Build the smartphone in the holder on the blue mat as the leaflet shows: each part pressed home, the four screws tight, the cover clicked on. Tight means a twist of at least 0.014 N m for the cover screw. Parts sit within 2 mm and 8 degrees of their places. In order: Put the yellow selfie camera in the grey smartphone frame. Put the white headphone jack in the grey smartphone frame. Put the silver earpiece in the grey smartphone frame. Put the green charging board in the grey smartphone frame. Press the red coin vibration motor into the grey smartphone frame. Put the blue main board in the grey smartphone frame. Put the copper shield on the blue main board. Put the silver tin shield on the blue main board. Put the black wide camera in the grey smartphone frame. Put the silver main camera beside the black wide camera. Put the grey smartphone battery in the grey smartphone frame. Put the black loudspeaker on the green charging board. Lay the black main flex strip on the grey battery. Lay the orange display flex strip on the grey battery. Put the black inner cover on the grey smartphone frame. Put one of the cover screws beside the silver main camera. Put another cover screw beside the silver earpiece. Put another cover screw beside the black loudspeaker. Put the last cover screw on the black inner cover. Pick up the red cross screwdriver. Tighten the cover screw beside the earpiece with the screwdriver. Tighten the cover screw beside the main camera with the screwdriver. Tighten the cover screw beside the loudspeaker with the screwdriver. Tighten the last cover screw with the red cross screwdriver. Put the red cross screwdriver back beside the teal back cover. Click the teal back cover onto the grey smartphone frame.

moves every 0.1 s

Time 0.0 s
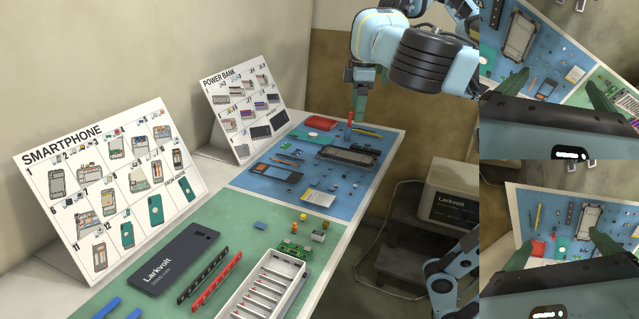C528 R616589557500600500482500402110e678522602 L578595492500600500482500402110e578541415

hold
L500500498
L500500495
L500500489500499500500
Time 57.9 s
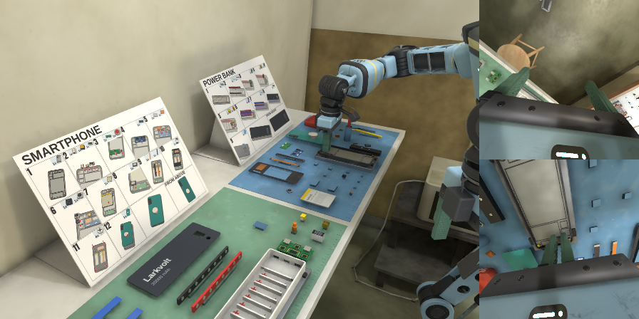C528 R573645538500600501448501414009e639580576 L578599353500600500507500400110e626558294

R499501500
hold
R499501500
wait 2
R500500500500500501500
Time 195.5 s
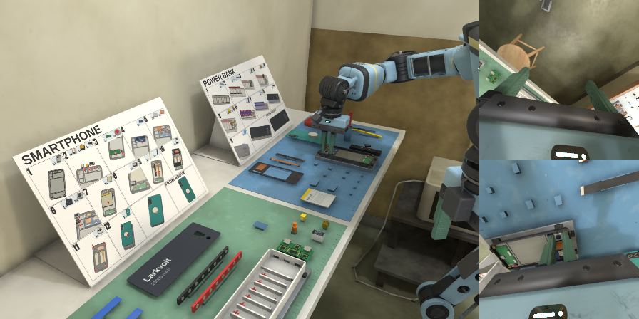C528 R573645535501600500414501552015e639584574 L578599353500600500507500400110e626558294

hold
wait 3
R500499500
R500498500500500500496
R499498499
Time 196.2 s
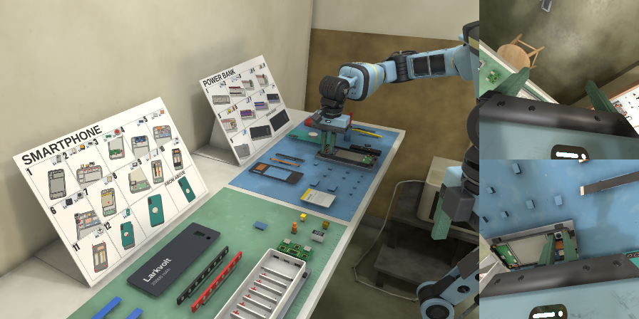C528 R573645535501600500414501552013e639584574 L578599353500600500507500400110e626558294

R499499499500500500497
R499500499
R499500500500500500497
R500500500
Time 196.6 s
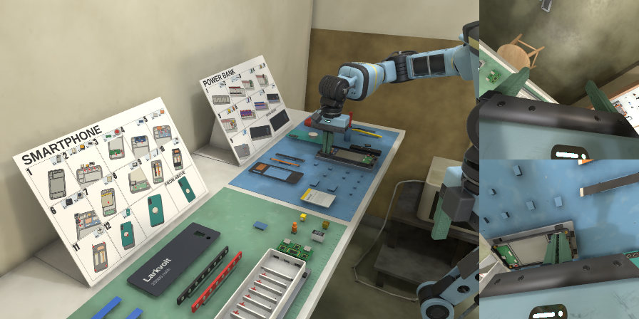C528 R572644535501600500414501552003e638584574 L578599353500600500507500400110e626558294

R500500500500500500497
hold
hold
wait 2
R500501500
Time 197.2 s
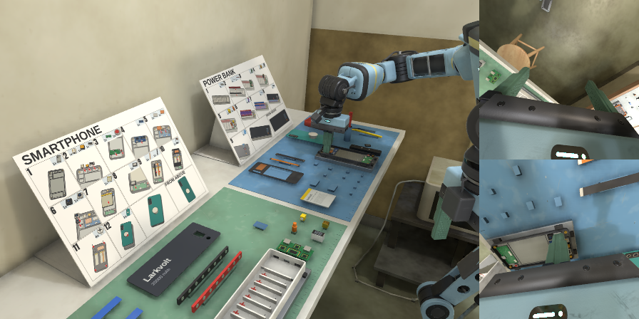C528 R572644535501600500414501552000e638584574 L578599353500600500507500400110e626558294

R500502500
R500503500
hold
R500502500
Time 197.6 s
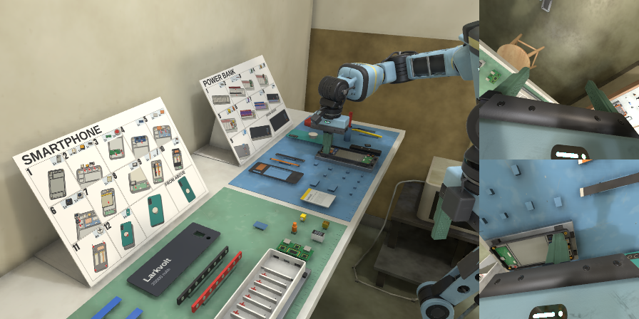C528 R572645535501600500414501552000e638585574 L578599353500600500507500400110e626558294

R500503500
R500503500
R500504500
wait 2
R500503500
R501502500
R501501500
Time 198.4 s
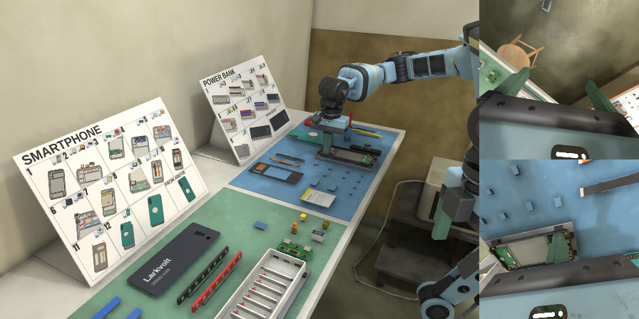C528 R572646535501600500414500552000e638585574 L578599353500600500507500400110e626558294

hold
R500500500
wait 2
R500498500
R500495500
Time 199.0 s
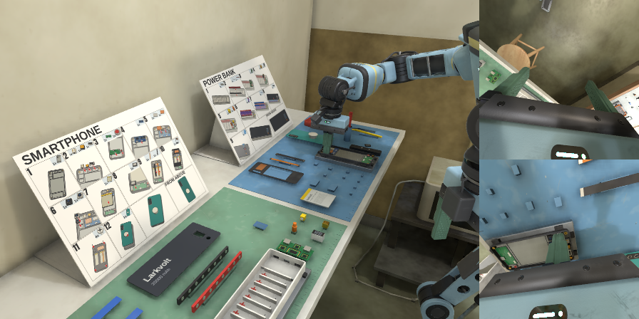C528 R572645535501600500414501552000e638585574 L578599353500600500507500400110e626558294

R499490497
R498488493500500500540
R495491484500500500540
R493496475500500500540
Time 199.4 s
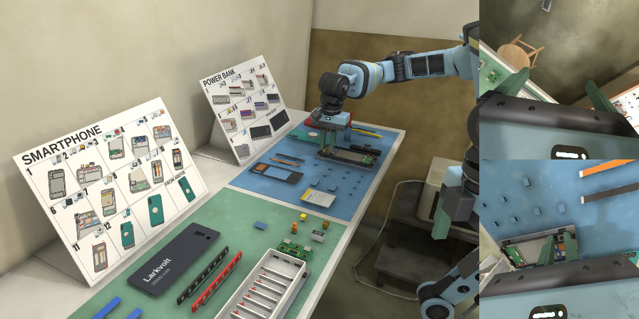C528 R571641530501600500414500552026e636584573 L578599353500600500507500400110e626558294

R490499468500500500540
R489500466500500500540
R489500464500500501540
R489500463500500500532
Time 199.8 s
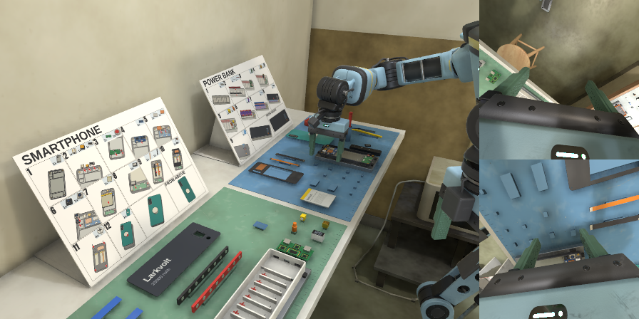C528 R566641515500600500414500552084e626589566 L578599353500600500507500400110e626558294

R489500463
R489500463
R490501463
R491501463
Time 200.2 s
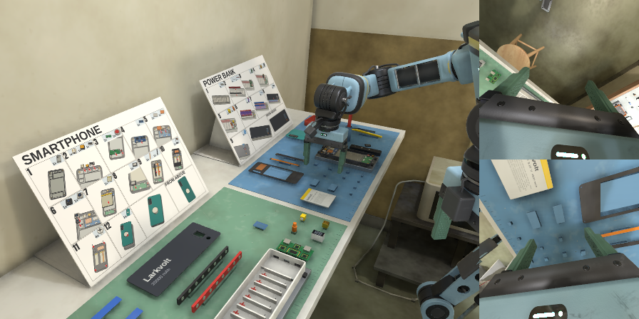C528 R562641498501600500414501552094e615592556 L578599353500600500507500400110e626558294

R490500463500500501500
R488499463
R487499462
R488500463
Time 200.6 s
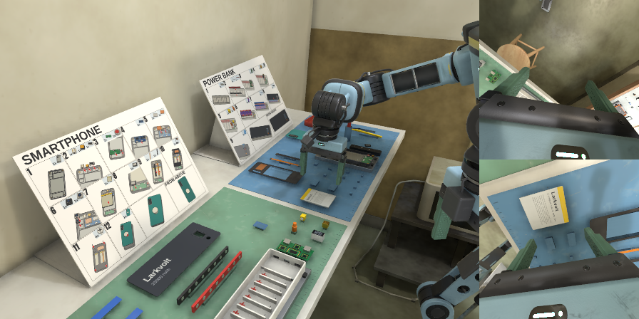C528 R556641482500600500414500552094e605594543 L578599353500600500507500400110e626558294

R491503467
R493505474
R496510484
R498514493
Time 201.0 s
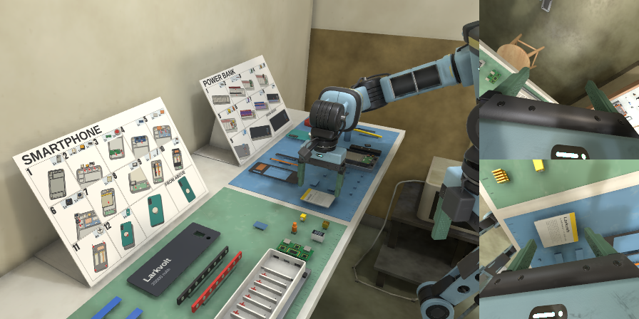C528 R554644472500600501414500552094e600595534 L578599353500600500507500400110e626558294

R500512498
R501507499
hold
hold
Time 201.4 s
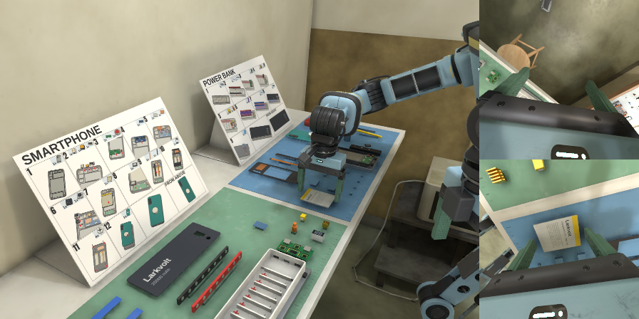C528 R554647472500600500414500552094e600597533 L578599353500600500507500400110e626558294

hold
R500501500
R499502500
R500503499
R501503499
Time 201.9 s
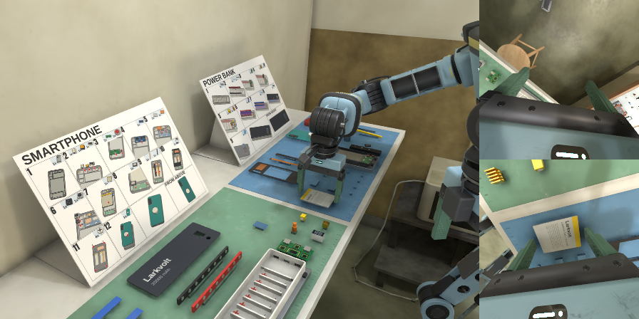C528 R554648472500600500414500552094e600597533 L578599353500600500507500400110e626558294

R500503499
R499503500
R500503500
hold
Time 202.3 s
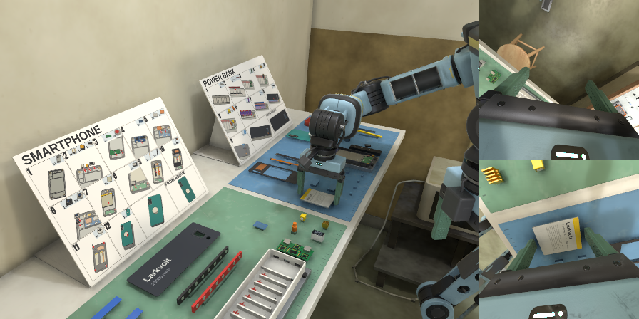C528 R554649472500600500414500552094e601598533 L578599353500600500507500400110e626558294

hold
R500500500
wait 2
R500500500499500500496
hold
R500500500500500500496
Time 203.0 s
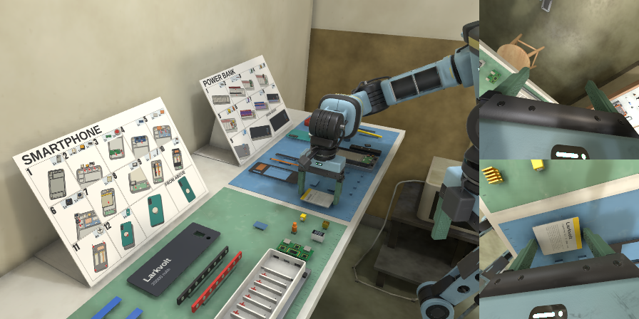C528 R554649472500600500414500552090e601598533 L578599353500600500507500400110e626558294

hold
R500500500500500500496
R500500500
R500500500500500500496
hold
R500500500500500500496
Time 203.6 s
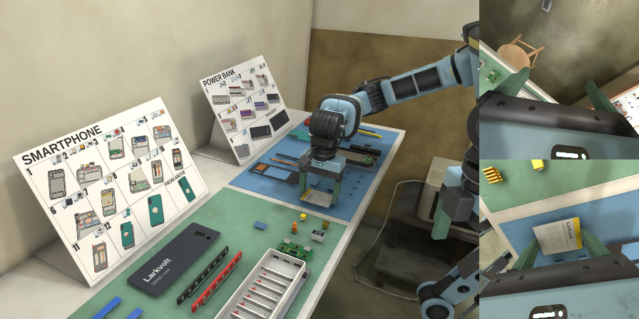C528 R554649471500600500414500552082e601598533 L578599353500600500507500400110e626558294

R500500500500500500505
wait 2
R500498500
R500495500
R500488500
R501483502
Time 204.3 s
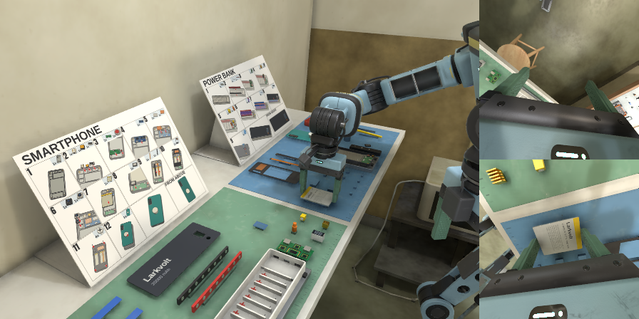C528 R554646472500600500414500552082e600597533 L578599353500600500507500400110e626558294

R506482509
R511484517
R515490524
R518497528
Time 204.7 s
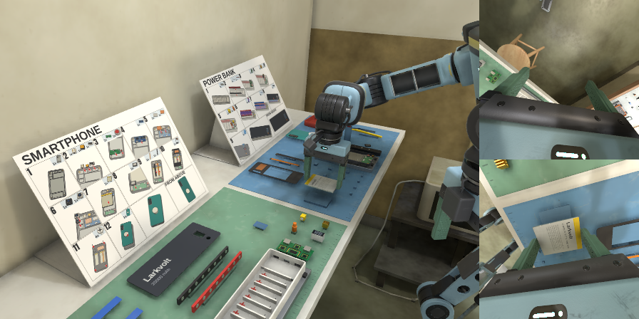C528 R558640478499600500414500552082e603594540 L578599353500600500507500400110e626558294

R520501530
R521501531
R520500531
R519499531
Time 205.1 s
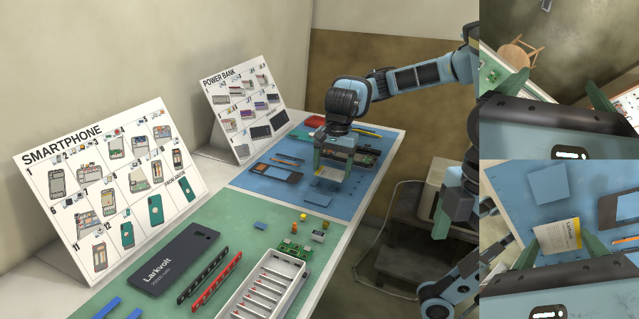C528 R567640491500600500414500552082e613594553 L578599353500600500507500400110e626558294

R518500532
R517500531
R518500532
R518500532501500499500
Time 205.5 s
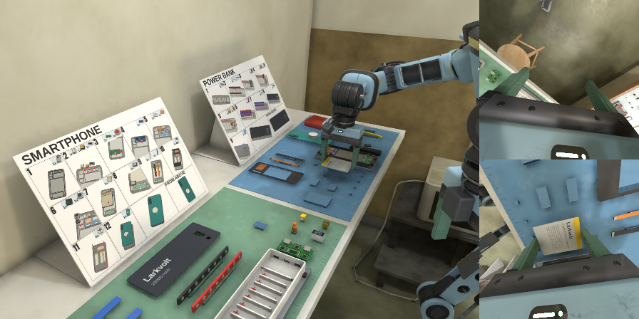C528 R575640505500600500414500552082e625591564 L578599353500600500507500400110e626558294

R518500532
R519500531
R519500532
R519500531
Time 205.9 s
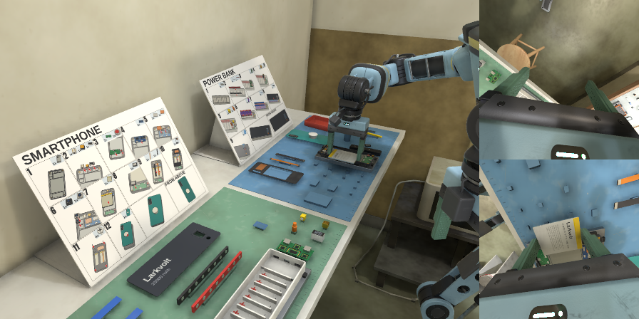C528 R583640519500600500414500552082e638586573 L578599353500600500507500400110e626558294

R518501530
R515502527
R511507518
R506512510
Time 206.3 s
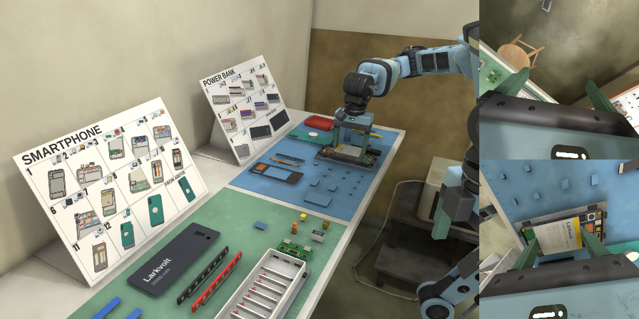C528 R590641530500600500414500552082e650581578 L578599353500600500507500400110e626558294

R503512504
R501508501
hold
hold
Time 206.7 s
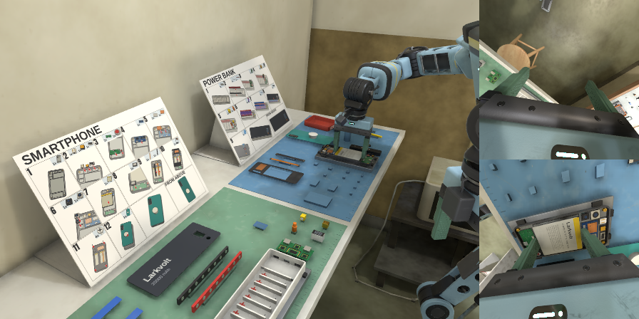C528 R591645531501600500414500552082e651581578 L578599353500600500507500400110e626558294

hold
R499500500
hold
R499501500
hold
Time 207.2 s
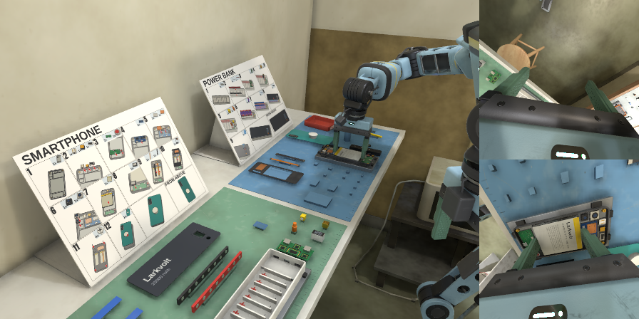C528 R590646531501600500414500552082e650582578 L578599353500600500507500400110e626558294

R500501499
hold
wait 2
R500501500
hold
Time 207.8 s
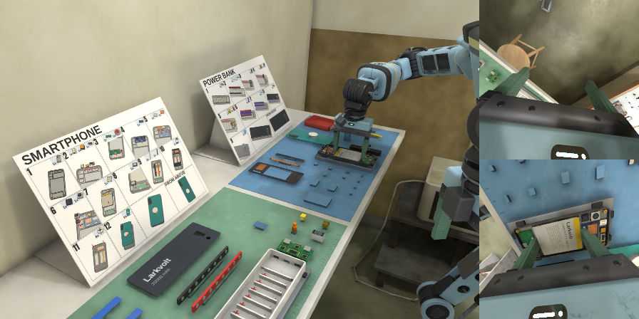C528 R590646531501600500414500552082e650582578 L578599353500600500507500400110e626558294

R500501500
R500501499
R500502499
hold
R500502500
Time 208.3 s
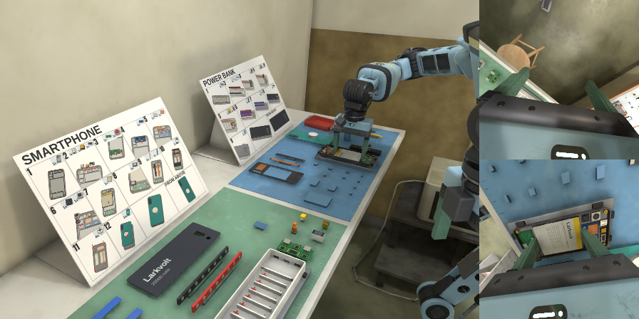C528 R590646531500600500414500552082e650582578 L578599353500600500507500400110e626558294

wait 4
R500501501
hold
hold
R501501501
hold
hold
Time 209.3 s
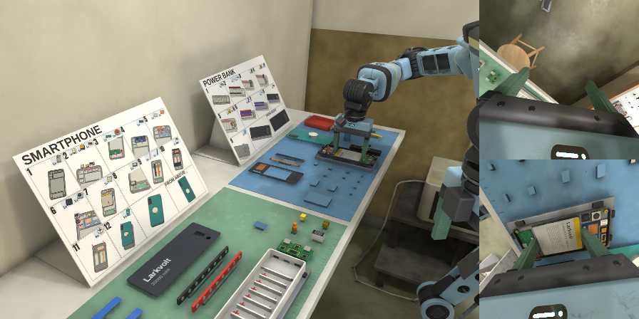C528 R590646531501600501414500552082e651582578 L578599353500600500507500400110e626558294

hold
hold
R500501500500500500492
R500502500
hold
R500504500
hold
R500505500
R500506500
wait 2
R500506500500499500508
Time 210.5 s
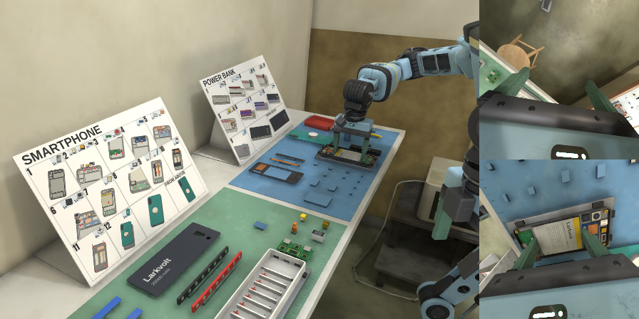C528 R590646531501600501414500552082e650582578 L578599353500600500507500400110e626558294

R500506499
R500505499
R500503500
R501502500
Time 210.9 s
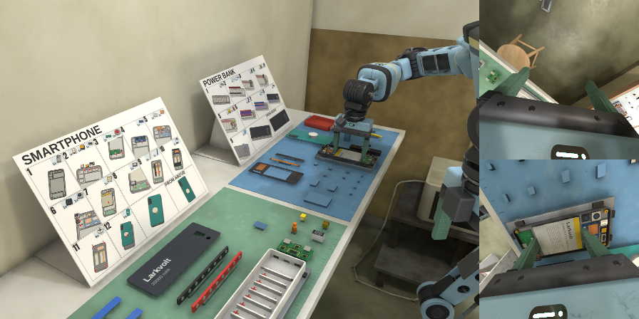C528 R590646531500600501414500552082e650582578 L578599353500600500507500400110e626558294

R501501500
R501500500
R500499500
R500498500500500500500
hold
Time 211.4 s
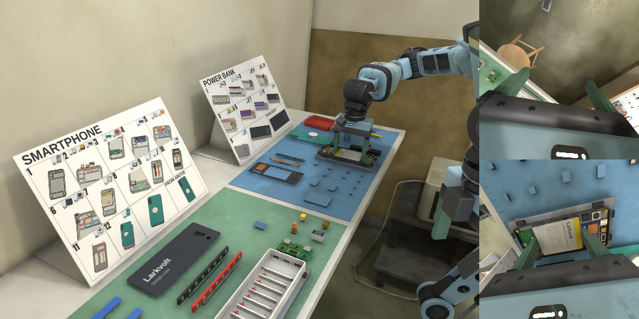C528 R590646531500600501414500551082e651582578 L578599353500600500507500400110e626558294

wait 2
R500499500500500500505
hold
R500498500
R500497500
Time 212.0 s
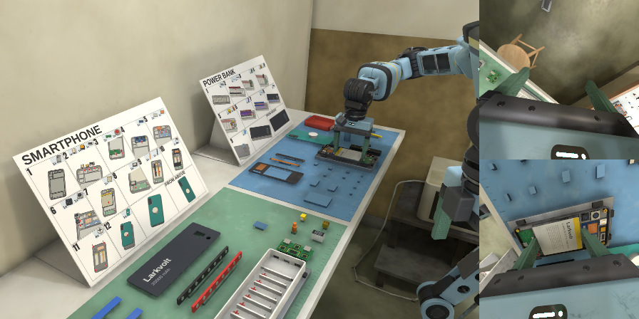C528 R590645531500600501414500551082e651582578 L578599353500600500507500400110e626558294

hold
hold
hold
R500501500
R500502500
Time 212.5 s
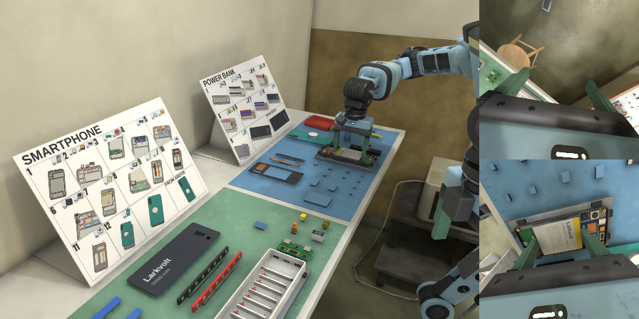C528 R590645531500600501414500551082e651581578 L578599353500600500507500400110e626558294

R500502500
R500502500
R500502500
hold
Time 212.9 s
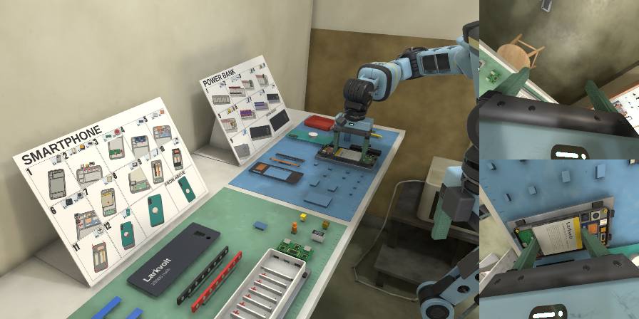C528 R590646531500600501414500551082e651582578 L578599353500600500507500400110e626558294

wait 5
R500499499
hold
hold
hold
R499500500
hold
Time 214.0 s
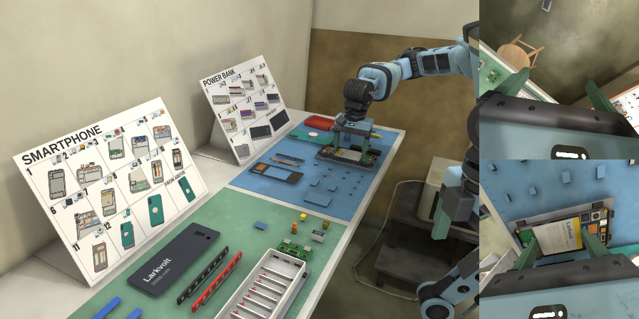C528 R590646531500600501414500551082e650582578 L578599353500600500507500400110e626558294

hold
hold
hold
R500500501
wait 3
R500500500500500500514
R500500500500500500504
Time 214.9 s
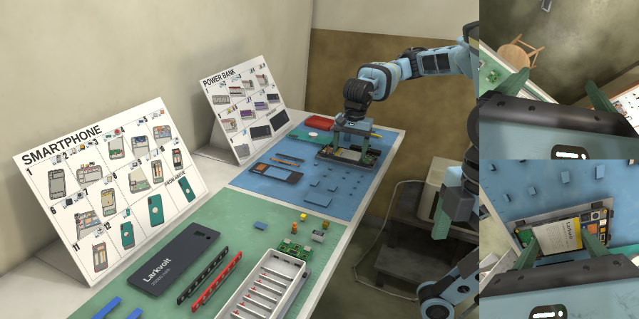C528 R590646531500600501414500551085e650582578 L578599353500600500507500400110e626558294

hold
R500500500500500500496
hold
R500500500500500500496
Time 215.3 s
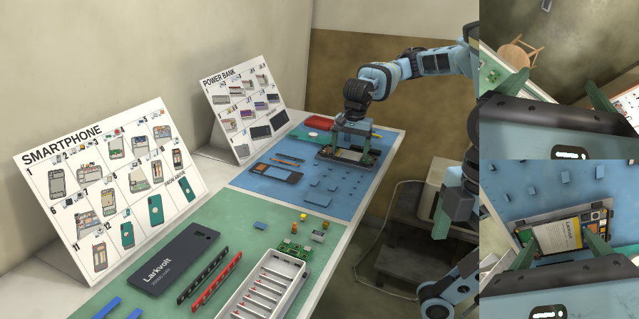C528 R590646531500600501414500551091e650582578 L578599353500600500507500400110e626558294

hold
R500500500500500500495
hold
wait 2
R501499500
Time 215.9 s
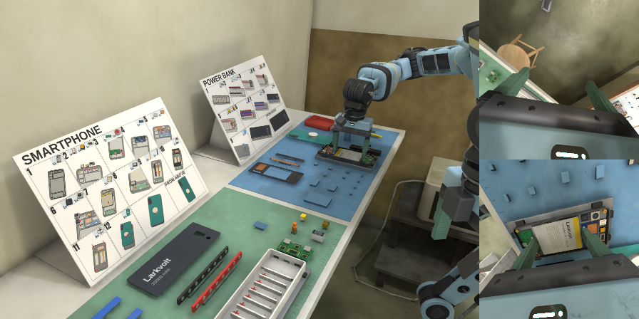C528 R590646531500600501414500551085e650582578 L578599353500600500507500400110e626558294

R501498500
R500497500
hold
hold
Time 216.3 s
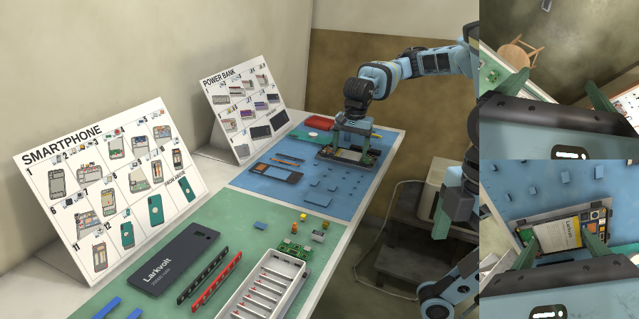C528 R590645531500600501414500551085e651582578 L578599353500600500507500400110e626558294

R500500500500500500460
R500500500500500500460
R501500500500500500460
R501500500500500500460
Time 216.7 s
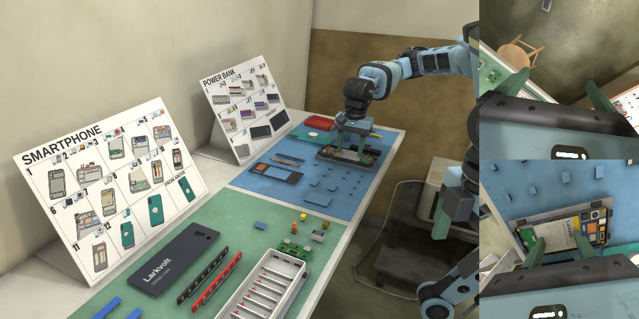C528 R591645531500600501414500551049e651581578 L578599353500600500507500400110e626558294

R500500500500500500460
R500500500500500500460
hold
hold
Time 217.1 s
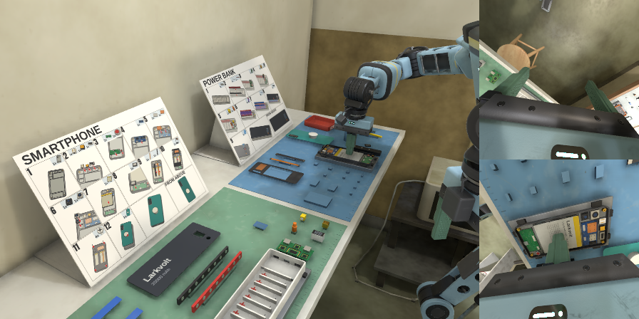C528 R590645531500600501414500551000e651581578 L578599353500600500507500400110e626558294

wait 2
R500501500
R500502500
R500502499
R500502499
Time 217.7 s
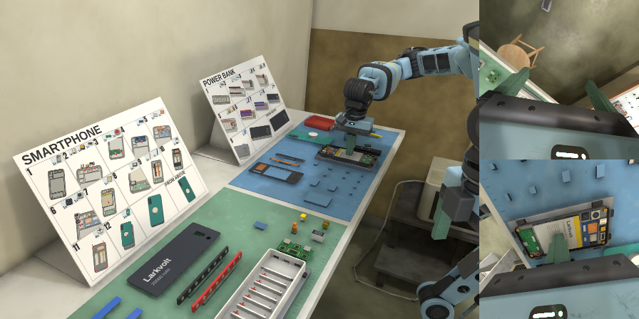C528 R591645531500600501414500551000e651582578 L578599353500600500507500400110e626558294

R500502500
R500503500
R499503500
R499504500
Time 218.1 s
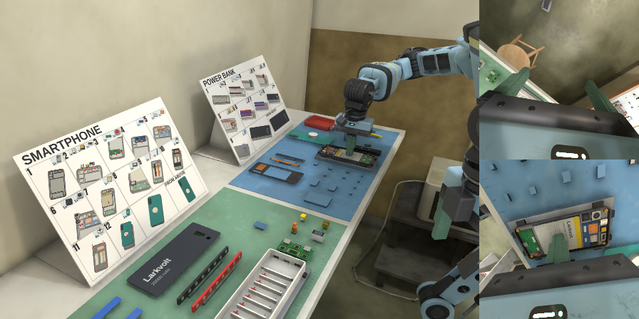C528 R591646531500600501414500551000e651582578 L578599353500600500507500400110e626558294

R499505501
R499506501
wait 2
R499505500
R499504500
R499502500
R499501500
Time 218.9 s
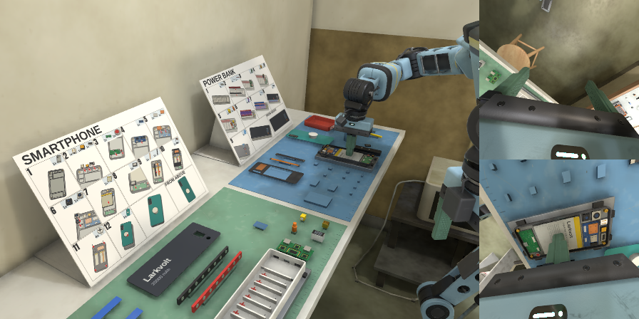C528 R591646531501600501414500551000e651582578 L578599353500600500507500400110e626558294

hold
R499500500
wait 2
R500499500
R500498500
R500495500
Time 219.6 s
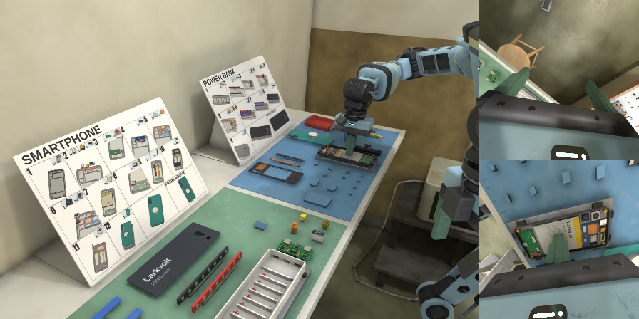C528 R590645531500600501414500551000e650582578 L578599353500600500507500400110e626558294

R501492500500501500500
R502489501500503500500
R503488503500507500500e503490504
R506489507500511500500
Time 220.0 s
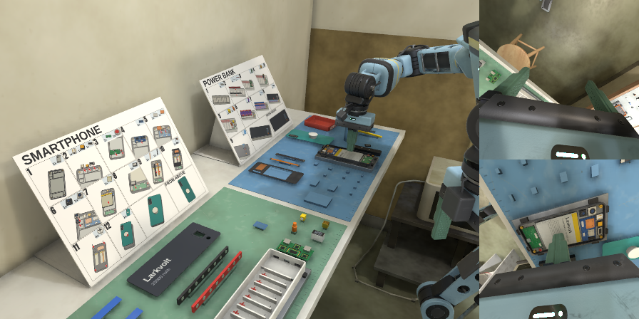C528 R591641532500600501417500556000e651579579 L578599353500600500507500400110e626558294

R509493512500514500525
R512496514499516500500
R513499514500517500500
R512500514500516500500
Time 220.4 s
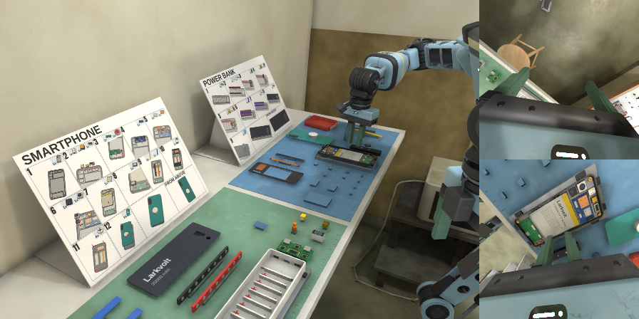C528 R596639537500600500432500574025e658574581 L578599353500600500507500400110e626558294

R512501514500516500500
R512501514500516500500
R513501514500516499500
R512500514500516500500
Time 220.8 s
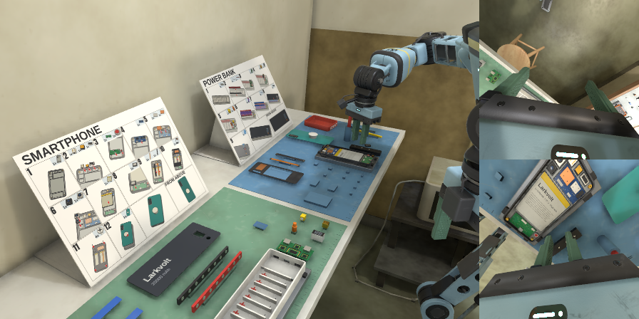C528 R601639543501600500452500588025e666569582 L578599353500600500507500400110e626558294

R512499515500517500500
R513500515500517500500
R513500514500516500500
R512500513500516500500
